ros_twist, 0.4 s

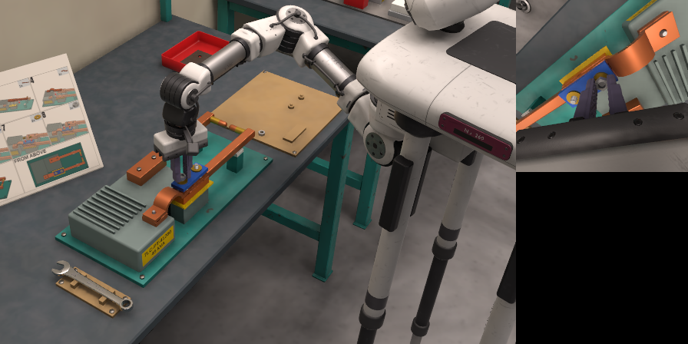R 572 331 993, 0 0 -100, 21 98 0, 16. Base. Camera -383 1175 2044, 51 -59 -63, -73 -68 5

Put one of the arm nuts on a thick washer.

twist: {linear: {x: 0.000, y: 0.000, z: 0.000}, angular: {x: 0.00, y: -0.01, z: -0.59}}
gripper: {position: 0.031}
cmd_vel: {linear: {x: 0.000, y: 0.000}, angular: {z: 0.000}}
